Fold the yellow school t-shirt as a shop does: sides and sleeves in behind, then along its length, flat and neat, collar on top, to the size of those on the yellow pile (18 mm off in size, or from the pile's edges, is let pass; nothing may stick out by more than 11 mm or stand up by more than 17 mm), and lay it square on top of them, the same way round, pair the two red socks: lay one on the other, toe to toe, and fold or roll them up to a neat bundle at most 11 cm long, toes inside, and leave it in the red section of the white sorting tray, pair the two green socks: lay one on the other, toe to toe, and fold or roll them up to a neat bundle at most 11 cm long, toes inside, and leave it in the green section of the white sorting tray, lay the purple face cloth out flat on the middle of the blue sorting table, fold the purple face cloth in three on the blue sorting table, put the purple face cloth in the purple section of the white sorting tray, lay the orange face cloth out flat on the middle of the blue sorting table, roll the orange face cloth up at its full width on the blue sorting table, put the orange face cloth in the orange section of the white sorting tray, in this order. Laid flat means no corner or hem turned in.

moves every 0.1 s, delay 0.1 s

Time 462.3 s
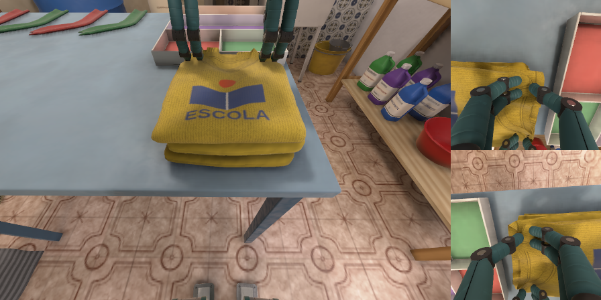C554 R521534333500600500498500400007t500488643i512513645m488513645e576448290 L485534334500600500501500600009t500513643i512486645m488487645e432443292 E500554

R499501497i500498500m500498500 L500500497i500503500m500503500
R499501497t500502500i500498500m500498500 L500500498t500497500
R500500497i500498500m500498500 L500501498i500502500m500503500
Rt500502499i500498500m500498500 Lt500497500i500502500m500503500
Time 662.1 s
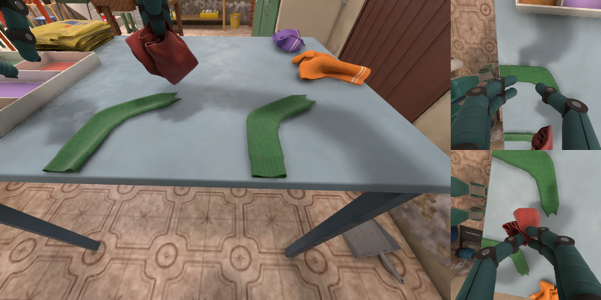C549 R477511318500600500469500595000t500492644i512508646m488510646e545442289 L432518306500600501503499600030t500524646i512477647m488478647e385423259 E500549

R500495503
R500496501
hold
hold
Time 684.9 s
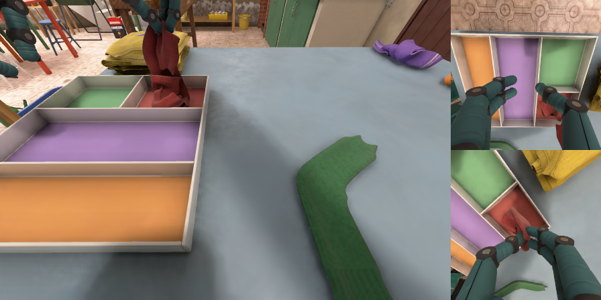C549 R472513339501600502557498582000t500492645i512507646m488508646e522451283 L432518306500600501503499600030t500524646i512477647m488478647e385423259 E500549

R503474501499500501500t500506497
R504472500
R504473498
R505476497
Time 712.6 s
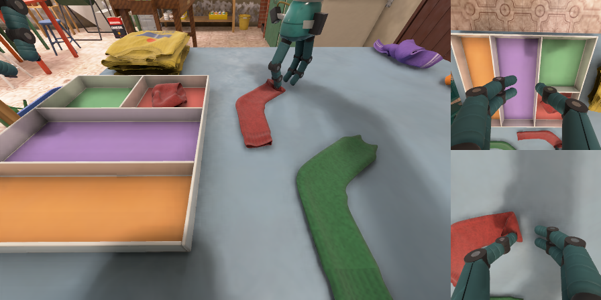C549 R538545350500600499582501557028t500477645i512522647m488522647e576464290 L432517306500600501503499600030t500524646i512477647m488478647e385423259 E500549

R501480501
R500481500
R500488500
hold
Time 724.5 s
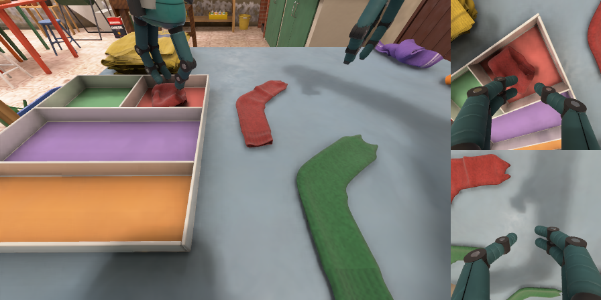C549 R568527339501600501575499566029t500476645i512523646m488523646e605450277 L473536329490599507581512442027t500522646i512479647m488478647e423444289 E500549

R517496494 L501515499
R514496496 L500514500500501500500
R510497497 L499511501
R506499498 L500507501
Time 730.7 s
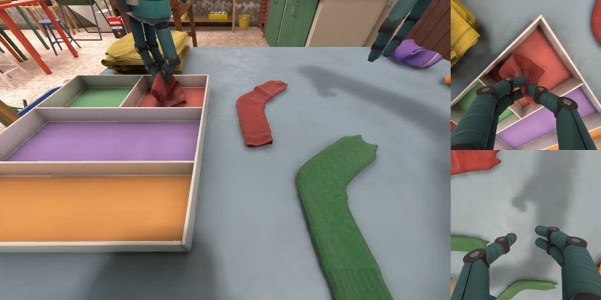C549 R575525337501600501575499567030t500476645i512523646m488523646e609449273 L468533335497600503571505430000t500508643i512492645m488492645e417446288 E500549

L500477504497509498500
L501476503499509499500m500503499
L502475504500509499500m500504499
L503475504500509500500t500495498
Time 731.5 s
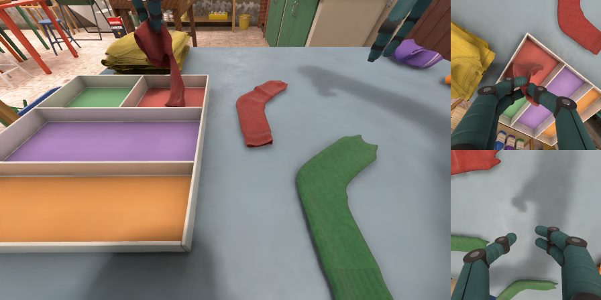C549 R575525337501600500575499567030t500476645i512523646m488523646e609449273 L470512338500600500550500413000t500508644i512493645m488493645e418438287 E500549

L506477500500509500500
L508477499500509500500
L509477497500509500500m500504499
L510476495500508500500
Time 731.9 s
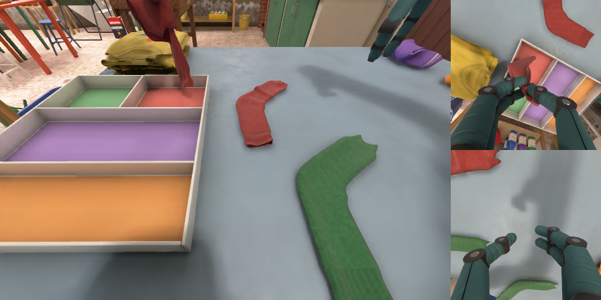C549 R575525337501600500575499567030t500476645i512523646m488523646e609449273 L473502338500600500537500407000t500508644i512493646m488493645e420433286 E500549

L511477493500508500500
L512480492500508500500i500504498
L513484492500508501500
L514489492500508500500
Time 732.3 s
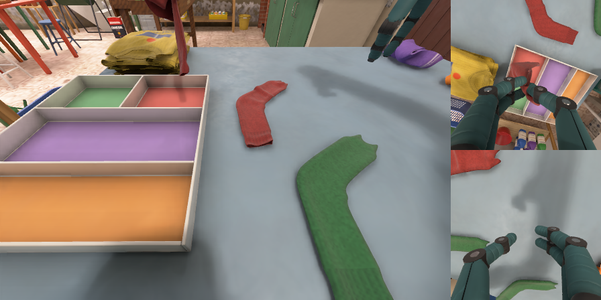C549 R575525337501600501575499567030t500476645i512523646m488523646e609449273 L478492335500600500526500403000t500508644i512493646m488493646e422429285 E500549

L516494491499507500500
L517497490499506500500
L519497489500506500500
L519497488500506500500
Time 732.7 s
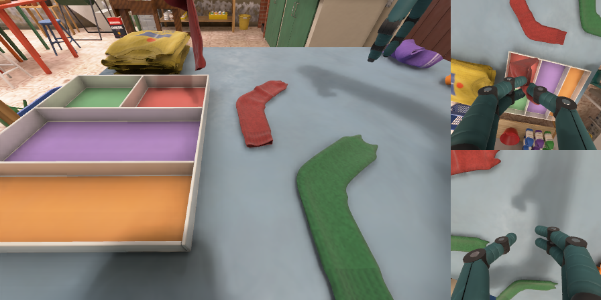C549 R575525337501600500575499567030t500476645i512523646m488523646e609449273 L484490331500600500516500401000t500508644i512493645m488493646e426428285 E500549

L520498486500506500500
L520499485500506500500
L520499484500506500500
L520499484500506500500
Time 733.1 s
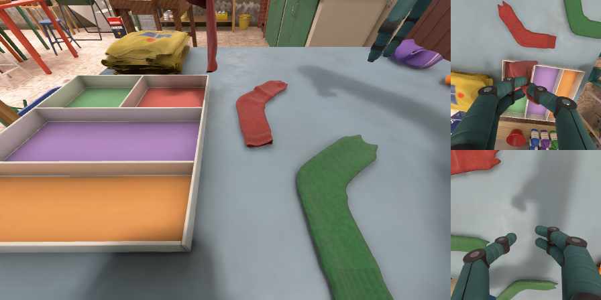C549 R575525337501600501575499567030t500476645i512523646m488523646e609449273 L493489324499600500507500400000t500508644i512493645m488493646e430427286 E500549

L520499484500506499500e511494499
L520499483500506499500
L519499483500506500500
L519500483499505500500
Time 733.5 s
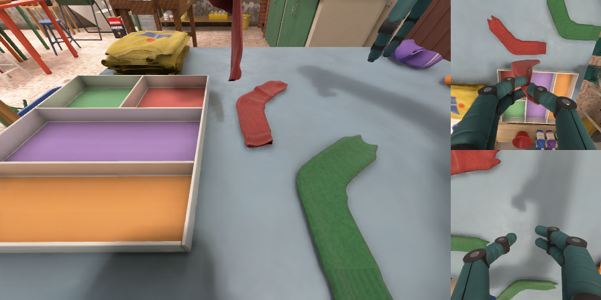C549 R575525337501600501575499567030t500476645i512523646m488523646e609449273 L501488317500600500498500400000t500508644i512493645m488493646e435425285 E500549

L518501484499504500500
L517502484500504500500
L516504483500503500500
L516505483500503500500
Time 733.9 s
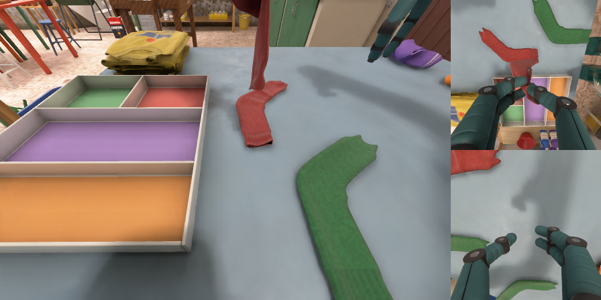C549 R575525337501600500575499567030t500476645i512523646m488523646e609449273 L509489310500600500491500400000t500508644i512493645m488493646e440425285 E500549

L517506483500503500500
L516506484500503500500
L513506485
L510505488500502499500
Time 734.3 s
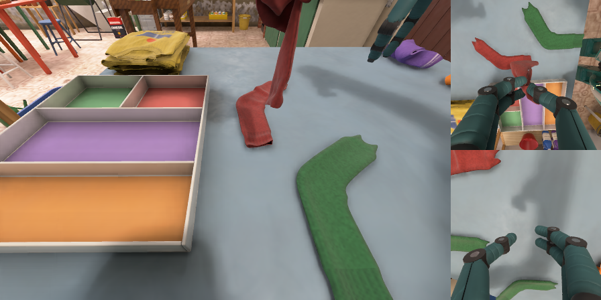C549 R575525337501600500575499567030t500476645i512523646m488523646e609449273 L516492303499600500487500401000t500508644i512493645m488493646e444425285 E500549

L507503491
L504502495
hold
hold
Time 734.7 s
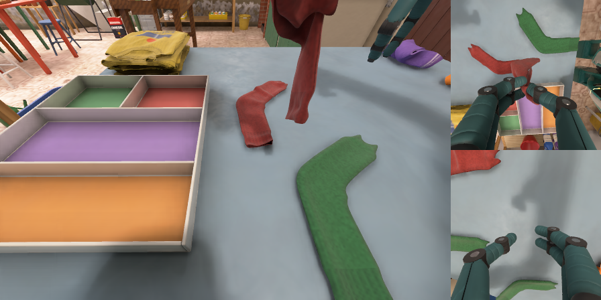C549 R575525337501600501575499567030t500476645i512523646m488523646e609449273 L518493300500600500486500401000t500508644i512493645m488493646e446425285 E500549

hold
hold
hold
hold
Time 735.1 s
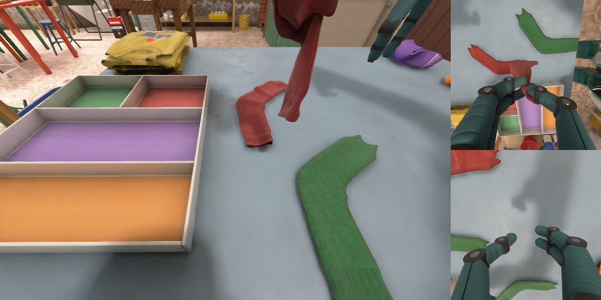C549 R575525337501600501575499567030t500476645i512523646m488523646e609449273 L518493300500600500486500401000t500508644i512493645m488493646e446425286 E500549

hold
hold
E494491
E478468
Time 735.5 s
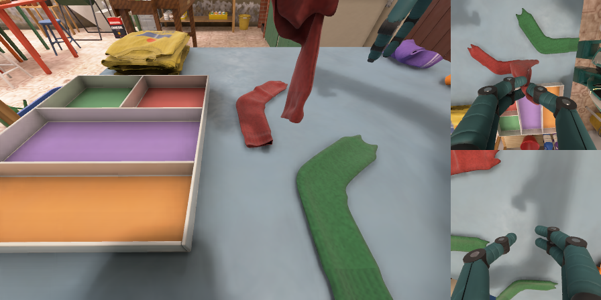C549 R575525337501600501575499567030t500476645i512523646m488523646e609449273 L518493300500600500486500401000t500508644i512493645m488493646e445425285 E500549

E459441
E446424
E450430
E467454
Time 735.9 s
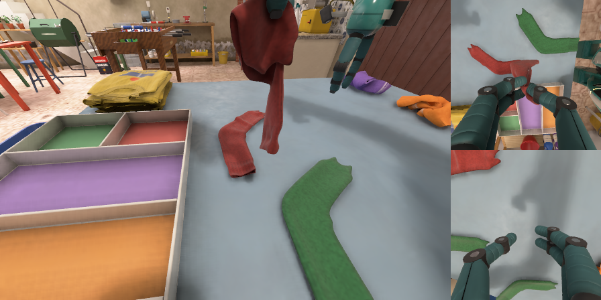C535 R556530345500600501563499578030t500476645i512523646m488523646e601454288 L507498299500600500503500400000t500508644i512493645m488493646e437430273 E490535

hold
hold
hold
hold
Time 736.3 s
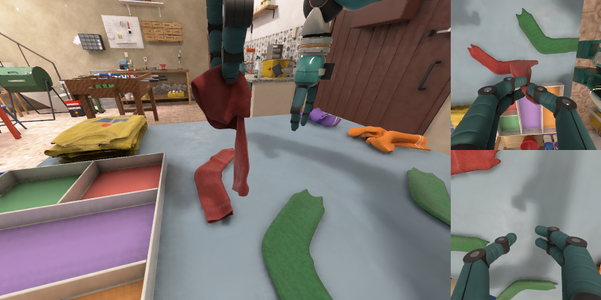C528 R546533349500600501556499583030t500476645i512523646m488523646e595456295 L501501299500600500511500401000t500508644i512493645m488493646e434433267 E486529

hold
hold
L500501500500497501500
L500501499500494501500
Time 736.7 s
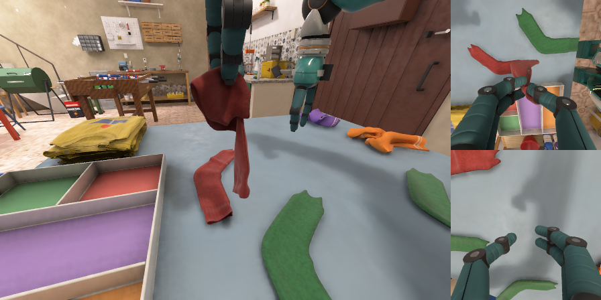C528 R546533349500600501556499583030t500476645i512523646m488523646e595456295 L501501299500600500511500401000t500508644i512493645m488493646e434433267 E486529

L499502499500490500500
L498503498500487500500
L498503498500486500500e499495498
L498503498500486500500e499494498
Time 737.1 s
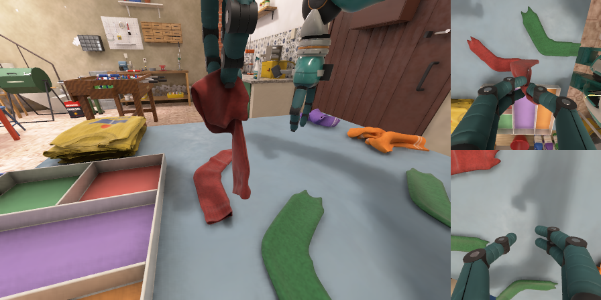C528 R546533349500600501556499583030t500476645i512523646m488523646e595456295 L500502298499600500527500404000t500508644i512493645m488493646e434432266 E486529

L498503498500486500500e498496498
L499502497500486500500
L499501497500486500500
L498503497500486500500
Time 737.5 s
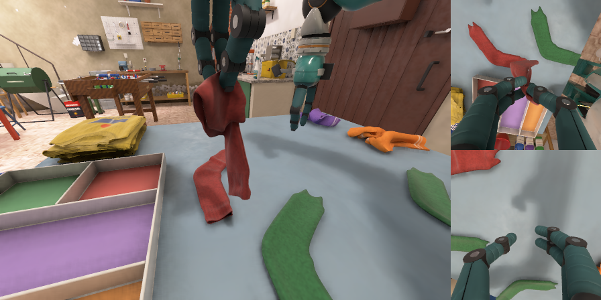C528 R546532349500600501556499583030t500476645i512523646m488523646e595456295 L500502297500600500547500411000t500508644i512493645m488493646e433430266 E486529

L498503498500486500500
L499502499500486500500
L499502499500486500500
L498503498500486500500
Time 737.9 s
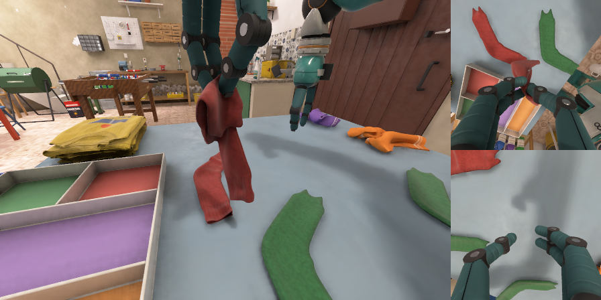C528 R546533349500600501556499583030t500476645i512523646m488523646e595456295 L499503296500600500564500423000t500508644i512494645m488493646e433429265 E486529

L498503497500486500500
L499502498500486500500
L499502498500486500500
L498503497500486500500e501494497
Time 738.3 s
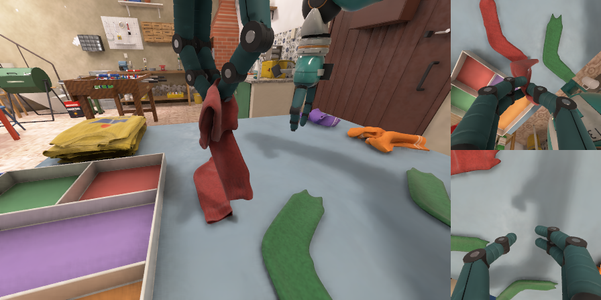C528 R546533349500600501556499583030t500476645i512523646m488523646e596456295 L498505295500600500579500438000t500508644i512494645m488493646e433428265 E486529

L498503497500486500500
L498502498501486500500
L498502498500486500500
L499502498500486500500
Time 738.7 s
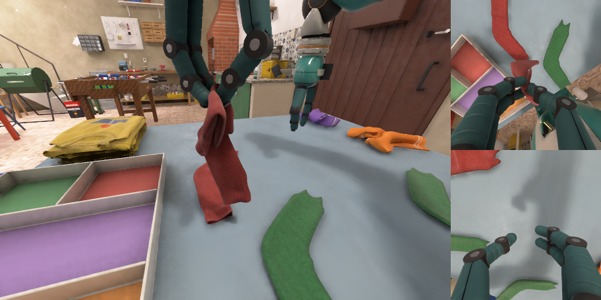C528 R546533349500600501556499583030t500476645i512523646m488523646e595456295 L497506294500600500590500456000t500508644i512494645m488493646e433426264 E486529

L499503498500486500500
L499503498500487500500
L499502498500488500500
L498501498500490500500
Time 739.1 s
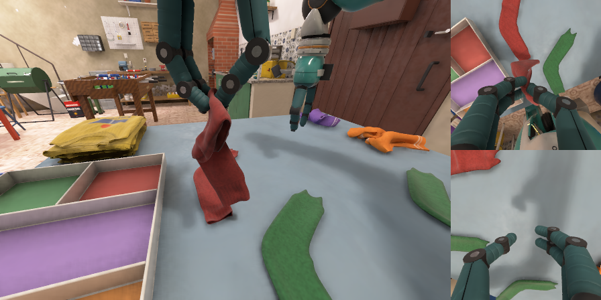C528 R546533349500600501556499583030t500476645i512523646m488523646e595456295 L497507293500600500597500475000t500508644i512494645m488493646e433425263 E486529

L499501499500492500500
L499501500500494500500
L500501500
hold
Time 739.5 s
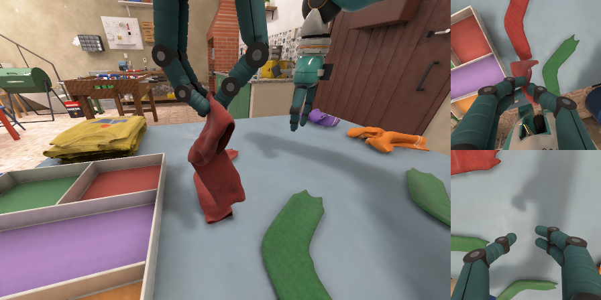C528 R546533349500600501556499583030t500476645i512523646m488523646e595456295 L496507293500600500599500486000t500508644i512494645m488493646e433424263 E486529

hold
hold
hold
hold
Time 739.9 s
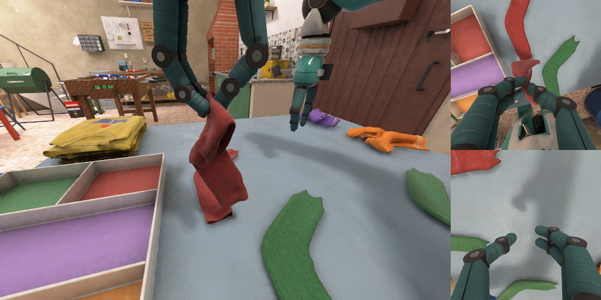C528 R546533349500600501556499583030t500476645i512523646m488523646e595456295 L496507293500600500599500486000t500508644i512494645m488493646e433424263 E486529

hold
hold
hold
hold
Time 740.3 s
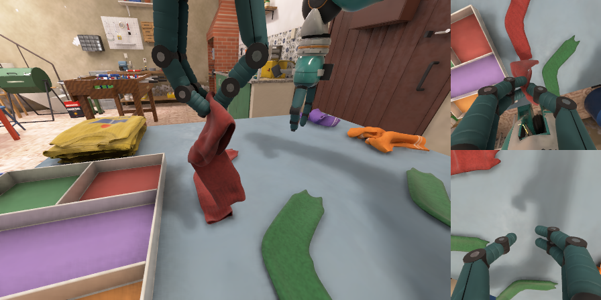C528 R546533349500600501556499583030t500476645i512523646m488523646e595456295 L496508293500600500599500486000t500508644i512494645m488493646e433424263 E486529

hold
hold
hold
hold
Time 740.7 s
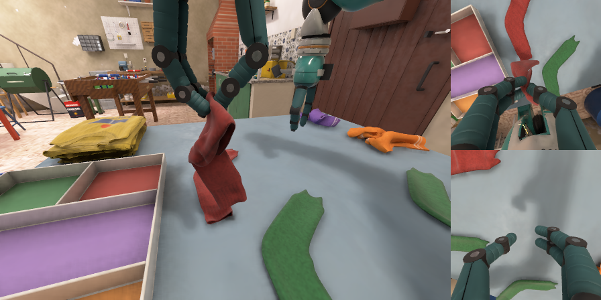C528 R546533349500600501556499583030t500476645i512523646m488523646e595456295 L496508293500600500599500486000t500508644i512494645m488493646e433424263 E486529

L497502499500502500500
L493504498500505500500
L490507497500508500500
L489509498500510500500
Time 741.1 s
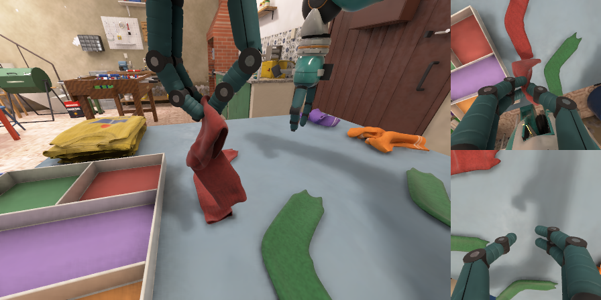C528 R546533349500600501556499583030t500476645i512523646m488523646e595456295 L494509292500600500598500479000t500508644i512494645m488493646e430425263 E486529

L490511499500511500500
L492511501500511500500
L496512502500509500500e498505502
L499513503500507500500
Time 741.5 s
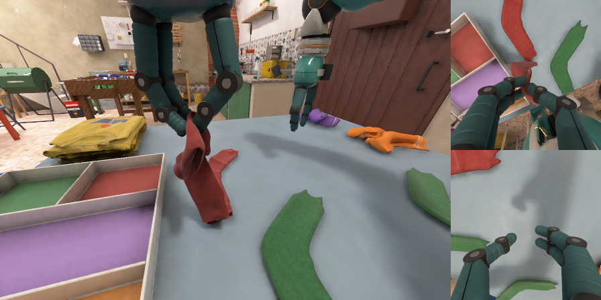C528 R546533349500600501556499583030t500476645i512523646m488523646e595456295 L491514292500600500593500464000t500508644i512494645m488493646e428428263 E486529

L500513506500505500500
L500512508500503500500
L500511509500502500500
L501511509
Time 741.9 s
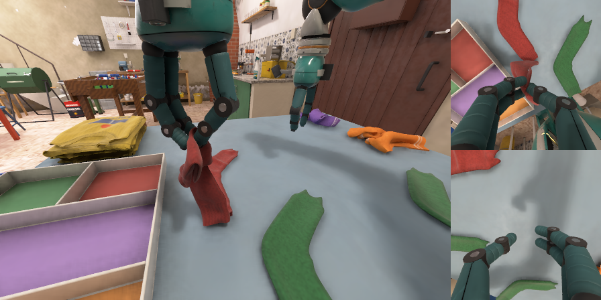C528 R546533349500600501556499583030t500476645i512523646m488523646e595456295 L491519295500600500591500460000t500508644i512494645m488493646e428431265 E486529

L502509511501501500500
L503508511
L502508512500501500500
L502507512500502500500
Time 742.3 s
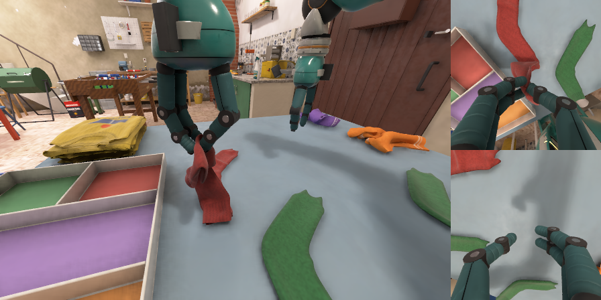C528 R546533349500600501556499583030t500476645i512523646m488523646e595456295 L492523300500600500591500458000t500508644i512494645m488493646e431436268 E486529

L502508512500502500500
L502509511500502500500
L501509511500503500500
L501509511501504500500
